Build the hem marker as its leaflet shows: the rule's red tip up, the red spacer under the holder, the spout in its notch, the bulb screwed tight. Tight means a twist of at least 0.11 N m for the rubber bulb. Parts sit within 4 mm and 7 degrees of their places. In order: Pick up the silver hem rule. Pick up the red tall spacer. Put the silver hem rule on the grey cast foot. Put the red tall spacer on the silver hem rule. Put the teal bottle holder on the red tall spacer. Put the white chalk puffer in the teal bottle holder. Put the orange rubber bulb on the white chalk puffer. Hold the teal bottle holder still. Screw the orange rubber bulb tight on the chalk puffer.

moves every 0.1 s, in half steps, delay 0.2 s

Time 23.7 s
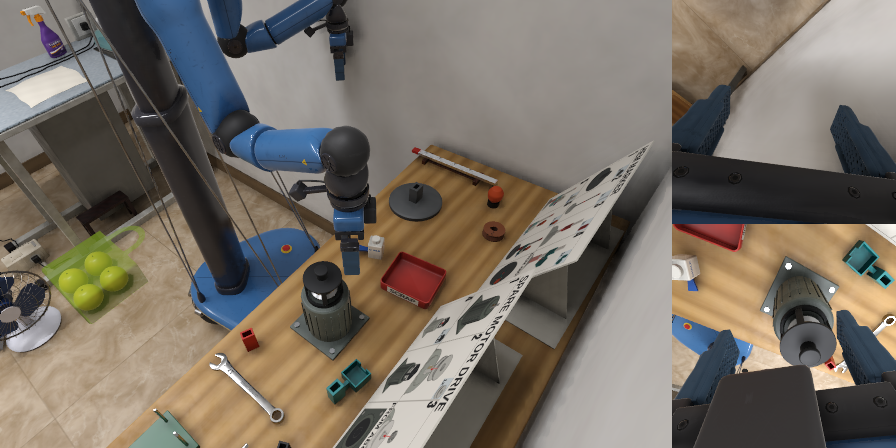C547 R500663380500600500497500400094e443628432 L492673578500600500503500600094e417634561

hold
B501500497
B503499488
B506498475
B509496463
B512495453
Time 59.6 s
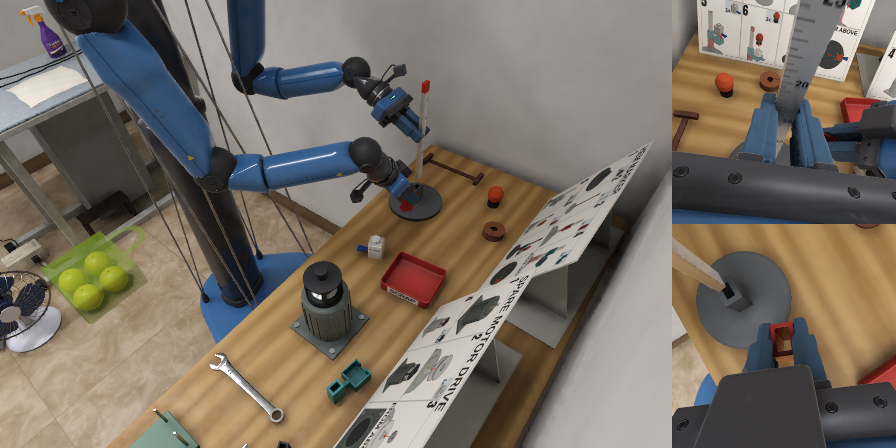C547 R537694449550582528548500412020e428646426 L545662468568547444436501423017e430646528

L500524504
L500524504500498500500
L500518504
L498514502
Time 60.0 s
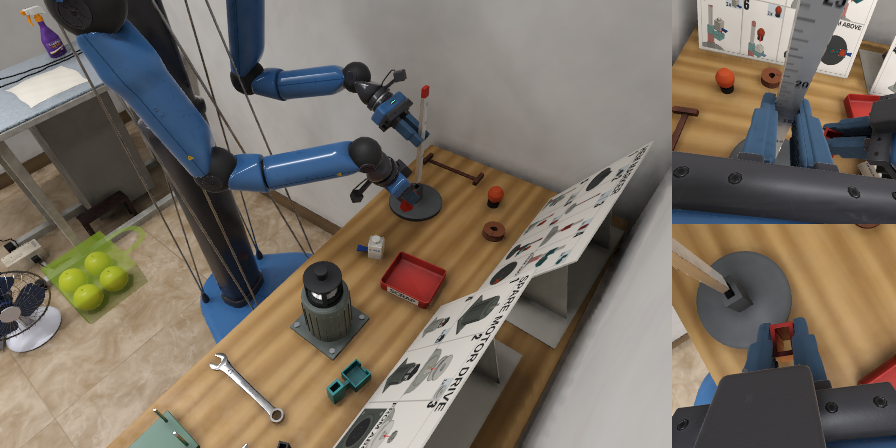C547 R537694449550582528548500412020e428646426 L545666469568547444437501423017e429646528

L498510500
L498504500
L498502500
hold
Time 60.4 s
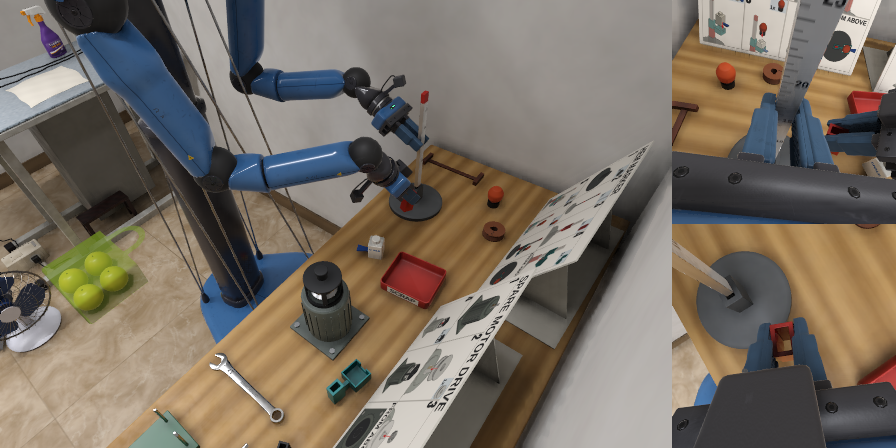C547 R537694449550582528548500412020e428646426 L545669469569547445437501422017e429646528

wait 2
L498500502
hold
L498502500
hold
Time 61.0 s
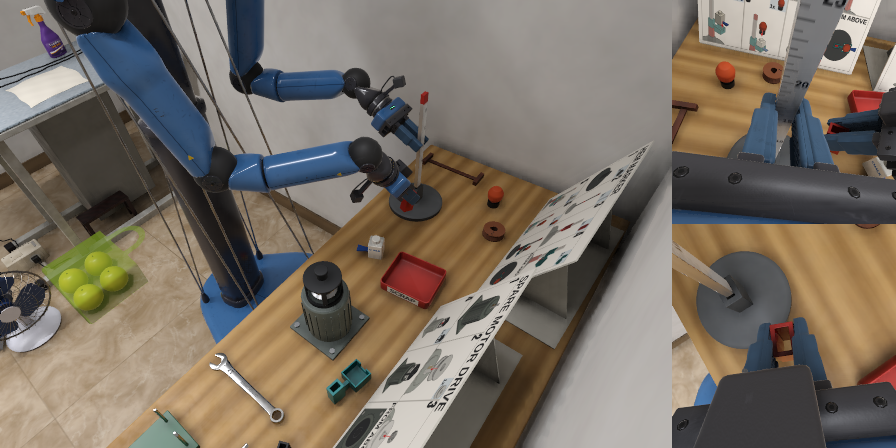C547 R537694449550582528548500412020e428646426 L544670469569547445437501422017e428646528

hold
L500500500
hold
L500502500
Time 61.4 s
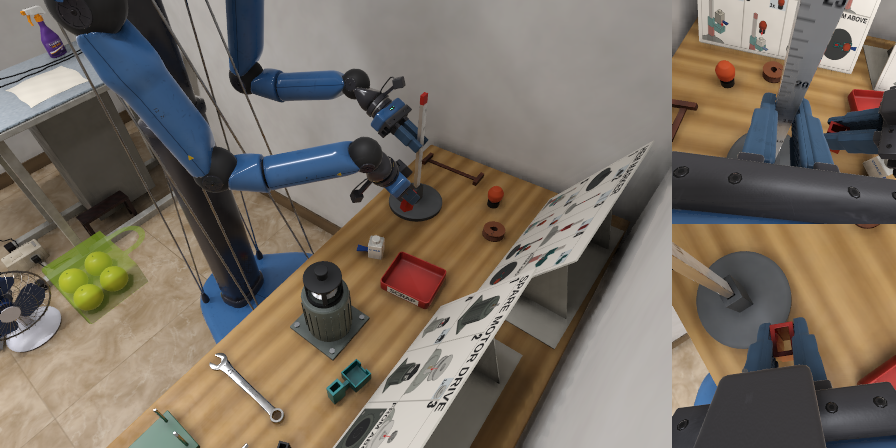C547 R537694449550582528548500412020e428646426 L544670469569547445437501422017e428646528

hold
L498502502
L498502502
L498504502
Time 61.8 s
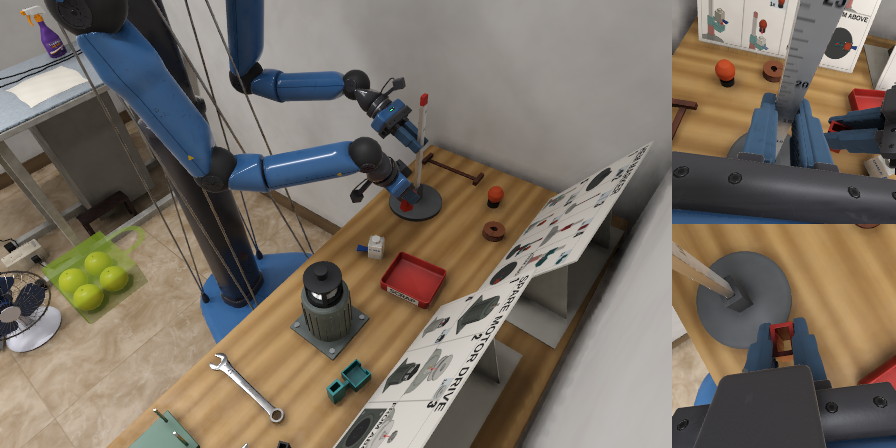C547 R537694449550582528548500412020e428646426 L544671469569547445437501422017e428646528

hold
hold
hold
L500502500
L500508500
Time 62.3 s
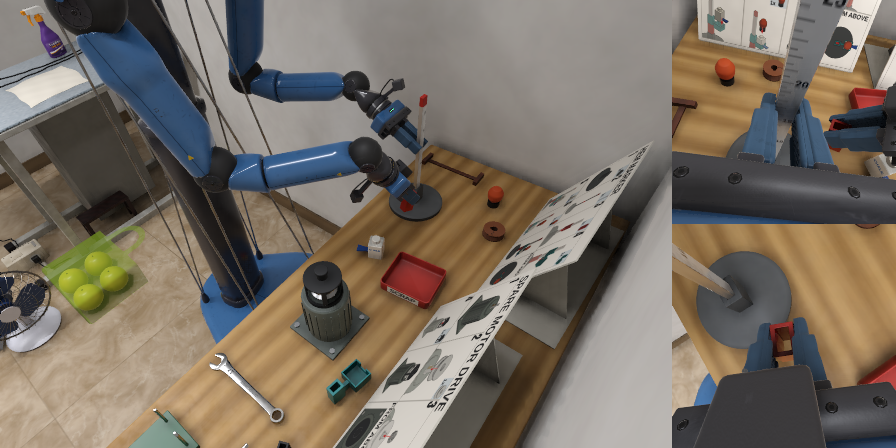C547 R537694449550582528548500412020e428646426 L544671470569547445437500422017e428646528

L498512500
L498512500
L500514500
L500516500
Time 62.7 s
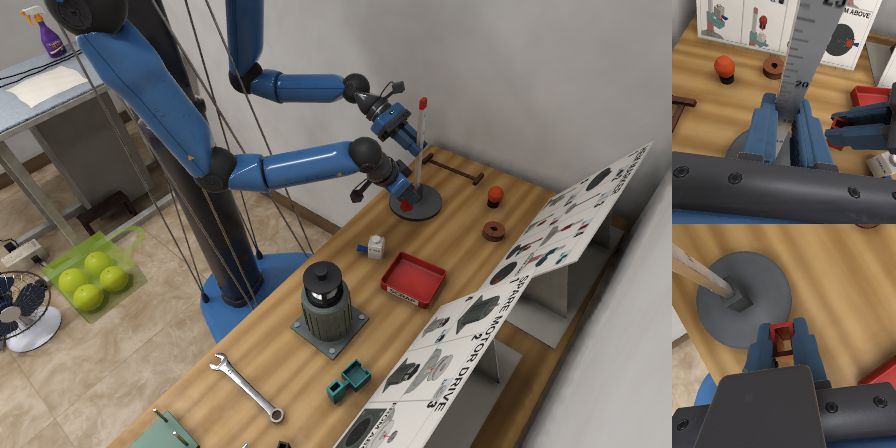C547 R537694449550582528548500412020e428646426 L544674470569547445437501422017e428646529

L500516500
L498514500
L498514500
L498514500
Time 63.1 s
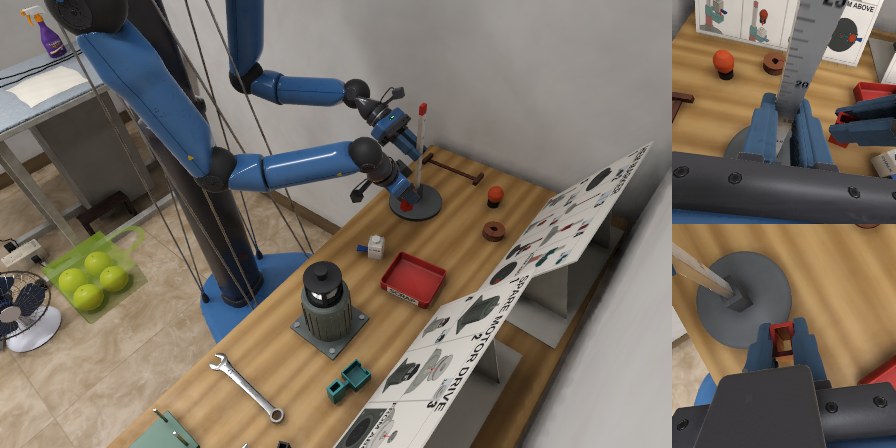C547 R537694449550582528548500412020e428646426 L544677469569547445437501422017e428646528

L500510500
L500510500
L500510500
L500508500
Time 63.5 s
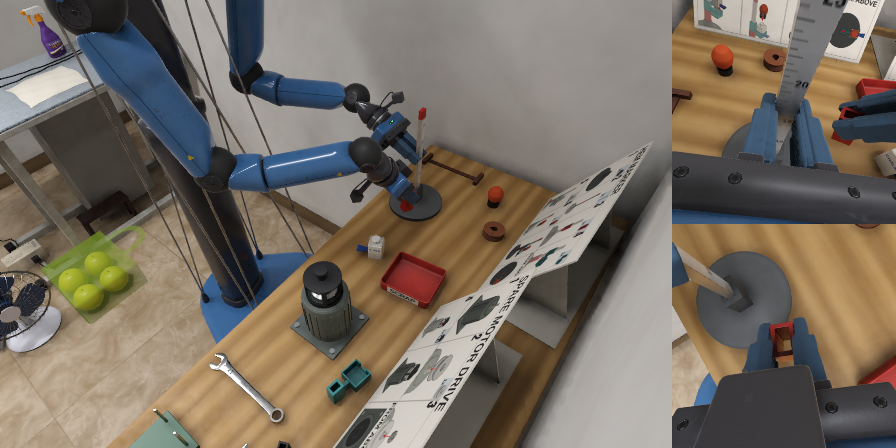C547 R537694449550582528548500412020e428646426 L544680469569547445437501422017e428646528

hold
hold
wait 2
L498500500
L500504500
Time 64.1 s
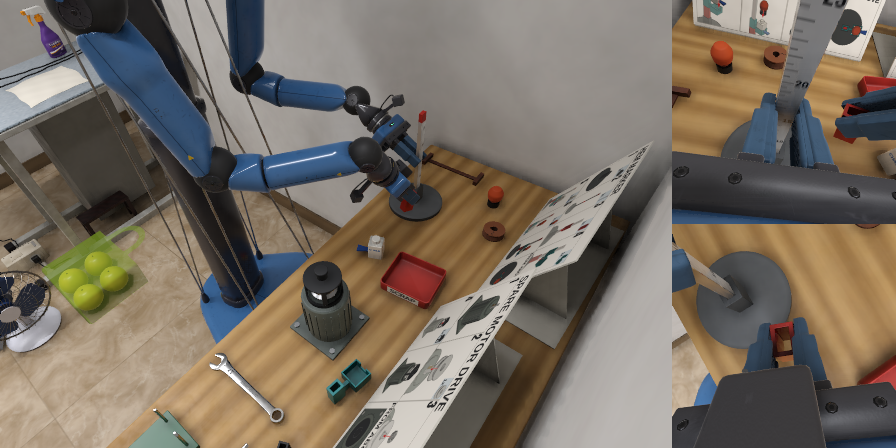C547 R537694449550582528548500412020e428646426 L544682469569547445437501422017e429646528

L500506500
L498506500
L498508500
L500510498
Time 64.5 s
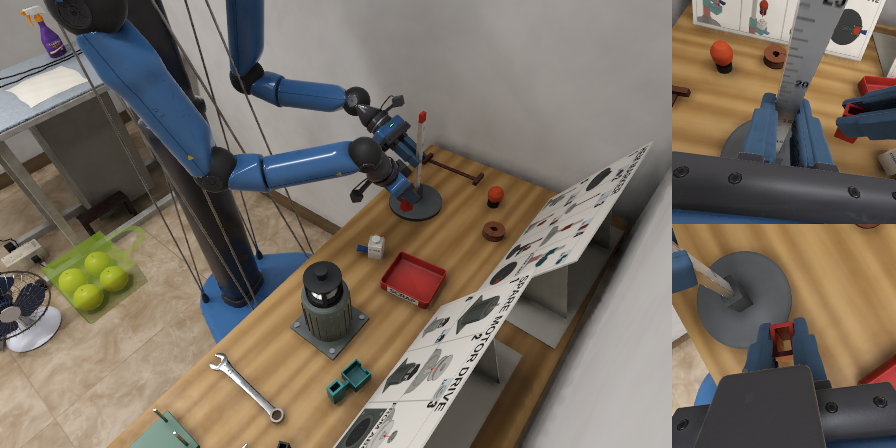C547 R537694449550582528548500412020e428645426 L544682469569547445437501422017e429646528

hold
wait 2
L498506500
L500502500
L500498498
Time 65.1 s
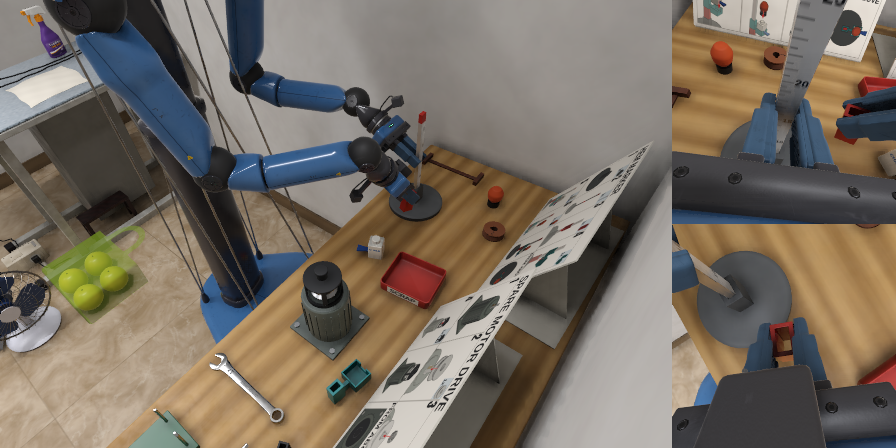C547 R537694449550582528548500412020e428645426 L544682469569546445437501422017e429646528

L500494498
hold
hold
hold
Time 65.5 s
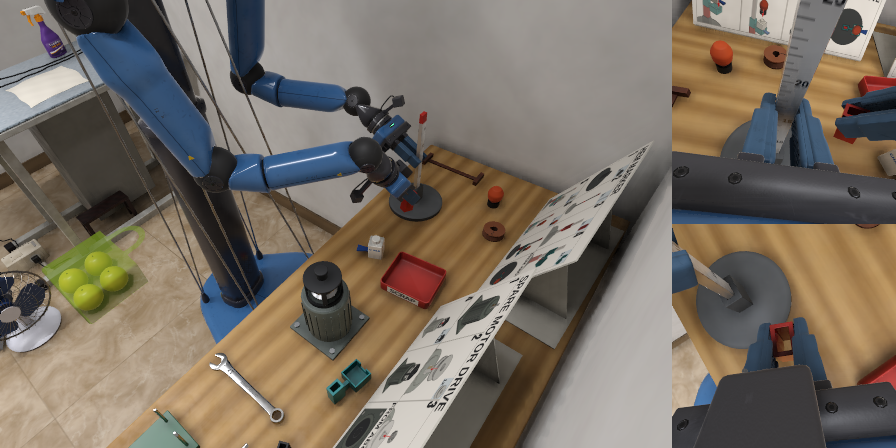C547 R537694449550582528548500412020e428646426 L544682469569547445437501422017e429646528

hold
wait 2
L500502502
L500504502
L498506502
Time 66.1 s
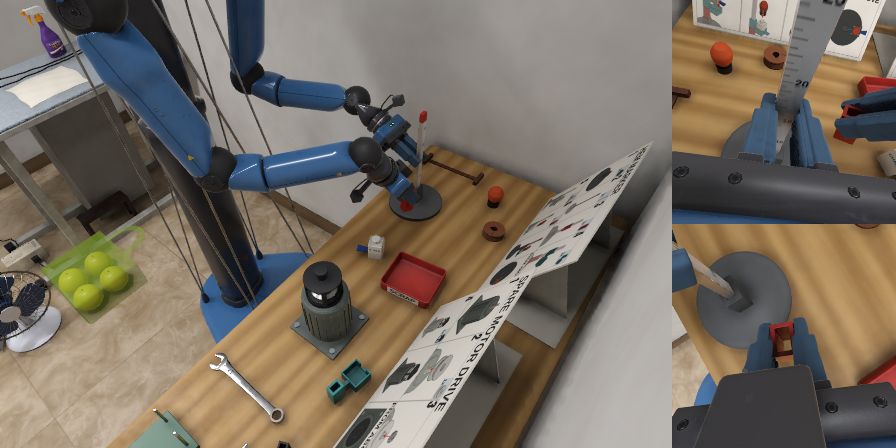C547 R537694449550582528548500412020e428646426 L544682469569547445437501422017e429646528

L498508502
L496512502
L496514502
L496518502
